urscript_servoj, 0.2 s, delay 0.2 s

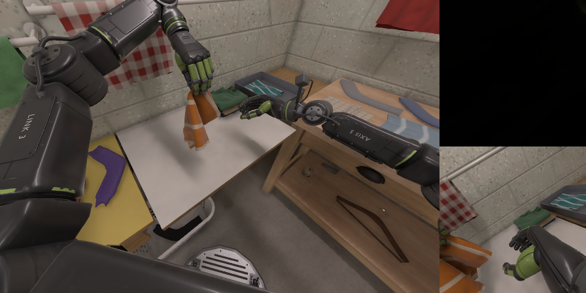R joints 81 38 -82 93 -77 24 -128, 553 28 185, -20 89 -42, 98 21 0, 37, tips 15 21 124, 21 72 125, 4 73 125, -12 74 122, -27 75 109. L joints 108 28 -90 48 146 -115 -90, 487 174 284, -11 -13 -98, 64 75 -17, 0, tips 18 -46 121, 20 -61 125, 4 -60 124, -12 -64 121, -27 -59 110. Torso joints 348. Base. Head 12 48. Camera 101 17 495, 65 14 -74, 21 -98 0
servoj([1.4062, 0.6607, -1.4309, 1.6145, -1.3383, 0.4167, -2.2263]) # right
rq_move(157) # right
set_thumb([0.015, 0.021, 0.124]) # right
set_index([0.021, 0.072, 0.125]) # right
set_middle([0.004, 0.073, 0.125]) # right
set_ring([-0.012, 0.074, 0.122]) # right
set_little([-0.027, 0.075, 0.109]) # right
servoj([1.8791, 0.4896, -1.5668, 0.8432, 2.5458, -2.0103, -1.5776]) # left
rq_move(255) # left
set_thumb([0.018, -0.046, 0.121]) # left
set_index([0.020, -0.061, 0.125]) # left
set_middle([0.004, -0.060, 0.124]) # left
set_ring([-0.012, -0.064, 0.121]) # left
set_little([-0.027, -0.059, 0.110]) # left
set_torso([0.348])
set_base([0.000, 0.000, 0.0000])
set_head([0.2102, 0.8368])

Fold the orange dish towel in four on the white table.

set_middle([0.004, 0.072, 0.125]) # right
set_thumb([0.018, -0.057, 0.116]) # left
set_index([0.020, -0.050, 0.121]) # left
set_middle([0.004, -0.056, 0.122]) # left
set_base([0.000, 0.000, -0.0003])
